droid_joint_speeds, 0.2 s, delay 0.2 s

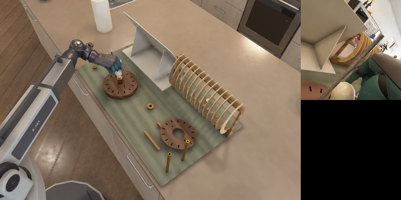R joints -39 92 143 -61 -83 84, 679 278 1060, 30 -28 -91, 68 -61 41, 17, tips 6 20 122, 22 68 123, 7 36 82, -8 31 76, -18 33 67. Torso joints 680. Base. Camera 335 -505 1918, 35 49 -80, 82 -58 0

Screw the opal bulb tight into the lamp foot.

[0.00, 0.00, 0.000, 0.00, 0.00, 0.00, 0.76, -0.014, -0.074, 0.010, -0.007, 0.076, 0.009, 0.000, 0.000, 0.000, 0.000, 0.000, 0.000, 0.000, 0.000, 0.000, 0.000, 0.000, 0.000, 0.00]
